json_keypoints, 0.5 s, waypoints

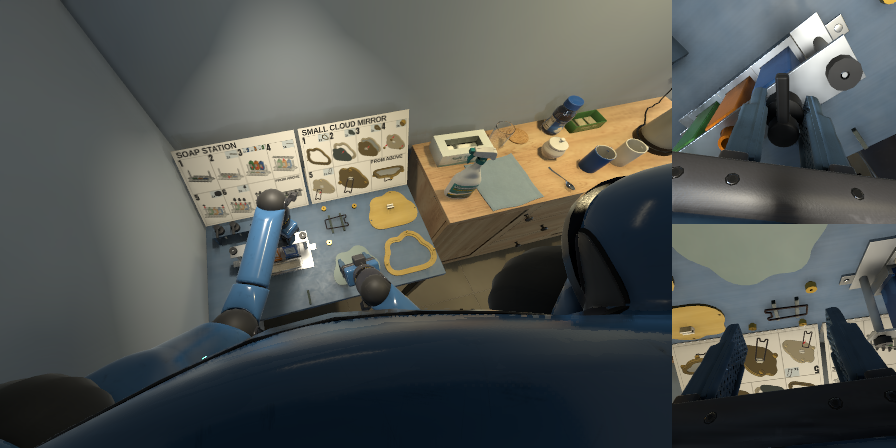R 351 -136 136, 63 3 -78, -5 100 0, 70. L 485 56 127, 0 0 -100, -73 -68 0, 31. Base. Camera 91 -15 951, 44 -11 -89, -24 -97 0
{"right": {"points": [275.9, -139.9, 229.0, 353.7, -180.7, 135.7, 348.8, -90.9, 135.7]}, "left": {"points": [484.7, 56.7, 246.5, 466.4, 39.3, 126.5, 503.6, 73.7, 126.6]}, "base": [0.0, 0.0, 0.000]}

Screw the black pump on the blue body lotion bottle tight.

{"right": {"points": [276.0, -139.9, 229.0, 353.8, -180.7, 135.7, 348.9, -90.9, 135.6]}, "left": {"points": [484.9, 56.5, 246.0, 465.9, 63.4, 126.0, 503.9, 49.5, 126.0]}}
